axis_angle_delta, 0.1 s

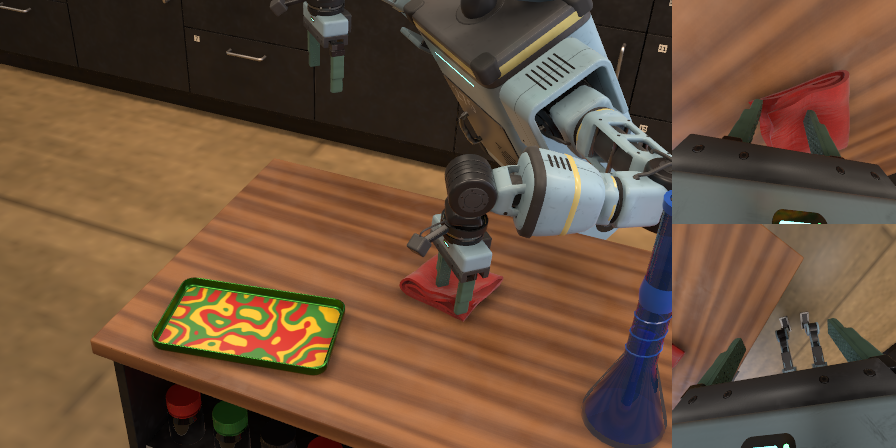R 459 20 205, 0 0 -100, 0 -100 0, 110. L 416 489 26, 1 -6 -100, -1 -100 6, 56. Camera 965 1403 891, -29 -76 -57, -94 35 1

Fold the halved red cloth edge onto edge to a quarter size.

right position: 0.0 0.0 0.0
left position: 0.0 0.4 -0.1; gripper: 6.2
